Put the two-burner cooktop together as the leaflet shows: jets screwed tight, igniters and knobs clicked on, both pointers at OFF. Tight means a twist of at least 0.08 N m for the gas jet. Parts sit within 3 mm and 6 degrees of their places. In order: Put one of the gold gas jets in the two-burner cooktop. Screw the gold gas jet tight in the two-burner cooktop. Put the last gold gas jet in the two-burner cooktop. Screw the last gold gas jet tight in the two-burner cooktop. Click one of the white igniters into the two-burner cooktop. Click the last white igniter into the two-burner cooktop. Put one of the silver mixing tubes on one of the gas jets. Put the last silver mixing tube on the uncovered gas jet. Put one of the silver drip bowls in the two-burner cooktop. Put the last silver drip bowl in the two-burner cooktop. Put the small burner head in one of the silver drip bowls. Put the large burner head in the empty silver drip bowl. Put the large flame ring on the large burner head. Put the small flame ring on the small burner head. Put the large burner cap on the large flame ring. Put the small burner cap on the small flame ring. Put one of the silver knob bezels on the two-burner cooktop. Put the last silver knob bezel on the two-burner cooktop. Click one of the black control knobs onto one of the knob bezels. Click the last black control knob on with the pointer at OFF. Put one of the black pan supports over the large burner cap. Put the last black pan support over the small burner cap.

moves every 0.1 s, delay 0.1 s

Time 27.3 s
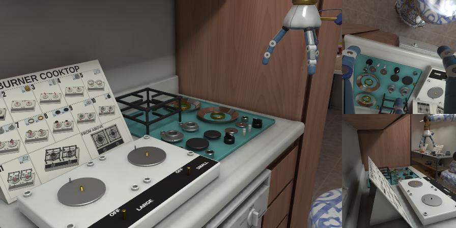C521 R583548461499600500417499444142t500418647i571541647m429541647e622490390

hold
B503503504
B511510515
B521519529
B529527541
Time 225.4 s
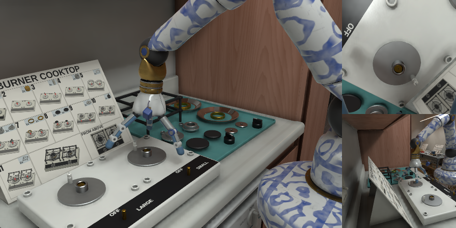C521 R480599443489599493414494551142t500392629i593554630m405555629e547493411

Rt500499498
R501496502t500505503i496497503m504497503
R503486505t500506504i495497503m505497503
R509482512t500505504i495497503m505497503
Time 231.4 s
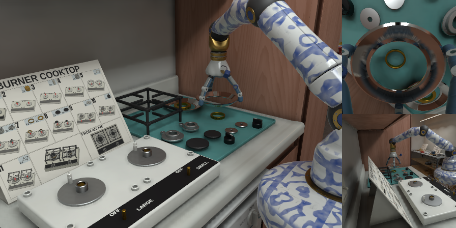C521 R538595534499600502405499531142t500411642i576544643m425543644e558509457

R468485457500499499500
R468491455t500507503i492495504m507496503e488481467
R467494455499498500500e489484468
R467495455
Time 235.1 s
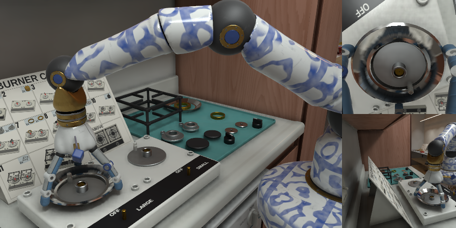C521 R446602402499600502402499518142t500412643i576544643m424543644e525516394

hold
R499502500
R499505500
R499507500
R500507500
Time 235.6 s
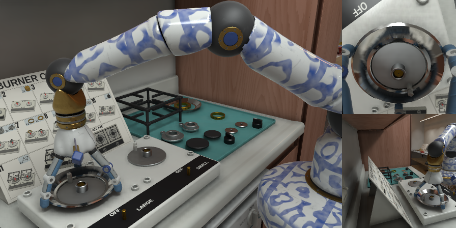C521 R445604402499600502402499518142t500412643i576544643m424543644e524517394

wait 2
Rt500505502i495496502m505497502
R500500500t500502501i498499501m502499501
R500499500t500499500i501500500m499500500
Rt500499499i501501499m499500499
R500498500t500498499i502501499m498501499
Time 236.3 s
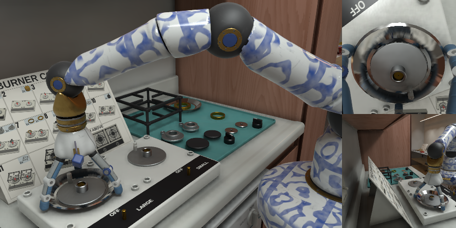C521 R445605402499600501402499518142t500411642i577545642m423544643e524517394

R500496500t500498498i502501498m498501498
R500488500t500494496i505503496m495503496
R502479502t500504503i497498502m503499502
R509472513t500511507i492495506m509496506
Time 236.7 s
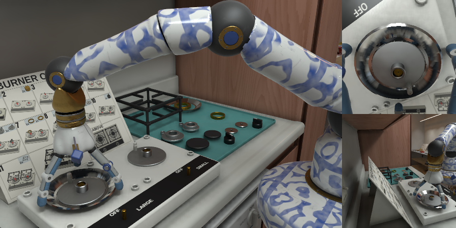C521 R446600403499600502402499518142t500408640i580547640m420545641e525515394

R518472525t500513506i491494506m510495506
R526484535t500511503i490494504m511494504
R529498540i490494502m510494501
R530504542500499499500t500502500i490494501m510494500
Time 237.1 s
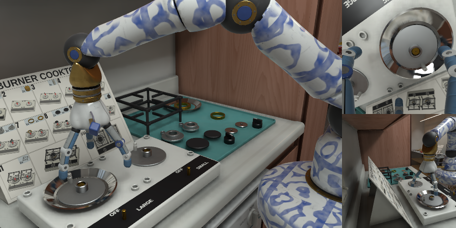C521 R457594419499600501402499518135t500423647i565538647m436537647e533505400

R530504542t500501500i490494500m510495500e513486513
R530504543t500504500i490494500m510494500
R530504543t500510500i491495500m510494500
R531504543t500511500i490494500m510494500
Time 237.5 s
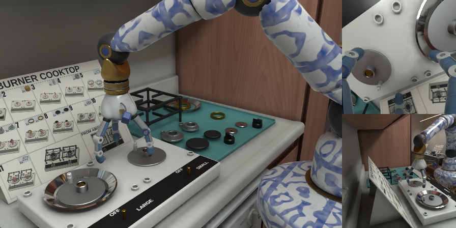C521 R468595435499600501401499517115t500428647i555532647m446531647e539499406

R531505542t500510500i490494500m510494500
R531505543t500508500i490494500m510494500
R530505545500499499500t500508500i490494500m510494500
R531504544t500509500i490494500m510494500
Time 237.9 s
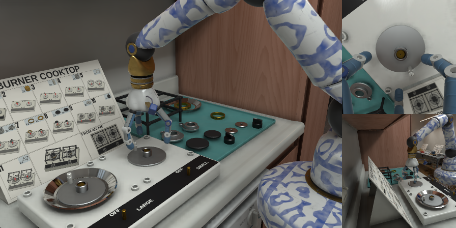C521 R482597454499600501401499516089t500440647i543525647m458524647e543496415

R532504543t500510500i490494500m510494500
R532504542t500510500i489494500m511494500e507499516
R531504543t500509500i489494500m511494500e505501517
R530504541t500511500i489494500m511494500e506501519
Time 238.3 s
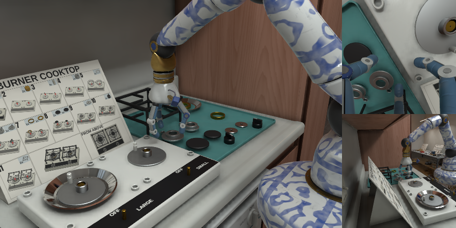C521 R495599473500600501401500516061t500453647i530517647m471517647e547495423

R532503541500499500500t500512500i489494500m511494500e507501520
R531503541t500512500i489494500m511494500
R531504542t500513500i489493500m511493500
R531504542501500500500t500513500i488493500m511493500
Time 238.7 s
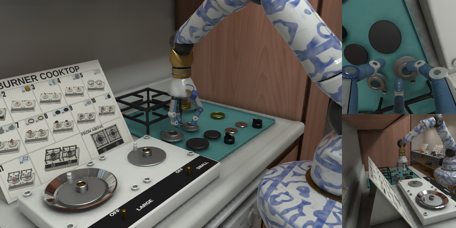C521 R509601491500600500401499515032t500468647i518510647m483510647e550497433

R531503542t500513499i494497499m506497499
R531504543t500513500i494497499m505497499
R531504543t500512500
R530505542t500502499i495497498m505497498
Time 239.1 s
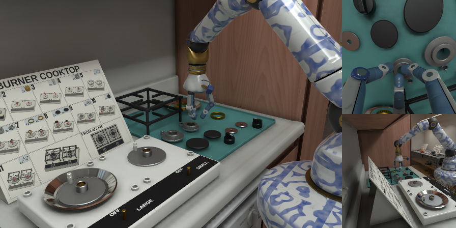C521 R522603510499600501401499515009t500484647i510506647m491505647e553501444

R530505543501499500500t500510494i484490490m516491490
R530505544t500504500i500500501m500500501
R530504543t500509497i491496495m509496495
R529505540t500516491i479490484m520490484e509522526
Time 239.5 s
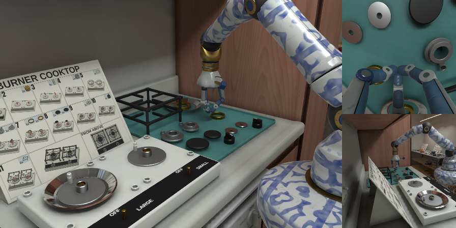C521 R535605529500600501401500514000t500490645i507503646m494503646e558509457

R525506535t500500501i502502501m498502501e508522523
R516509523m497503502
R507512511
R502509503
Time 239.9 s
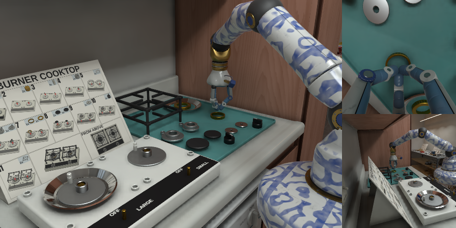C521 R543609540500600501401499514003t500490646i508504646m492504646e560517464

hold
hold
hold
hold
hold
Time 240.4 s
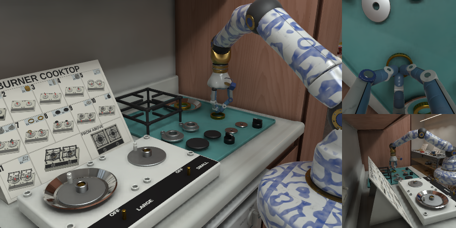C521 R543610540499600501401499514003t500490646i508505646m492505646e560517465

R499499500
hold
R500499500
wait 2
R500506500
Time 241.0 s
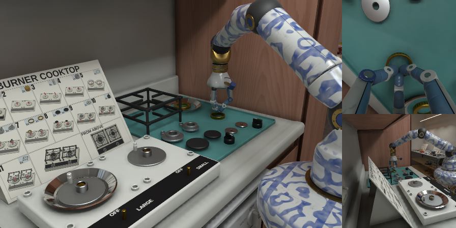C521 R543610540500600501401499514003t500490646i508505646m492505646e560517464

R500512499
R503513497
R507511493
R513506488
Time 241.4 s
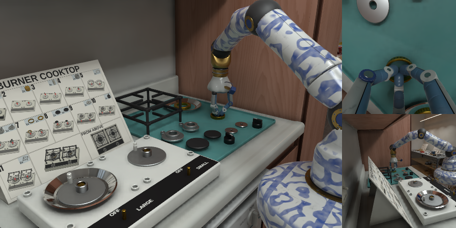C521 R544615538499600501401499514003t500490646i508505646m492505646e560517465

R518502485
R518500485
R514500489t500499501
R508500494
